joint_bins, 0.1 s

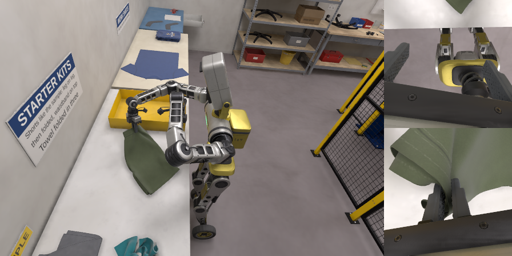R joints 83 31 -91 64 -81 79 -11, 550 -173 962, -6 21 -98, -67 71 19, 12. L joints 121 31 -82 117 -49 100 -104, 269 81 1221, -9 2 -100, -27 -96 0, 107. Torso joints 483. Base. Camera 314 882 2010, -10 -72 -68, -99 4 11

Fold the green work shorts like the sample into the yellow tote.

132 129 129 132 128 132 133 16 128 128 128 128 128 128 128 248 128 128 128 128
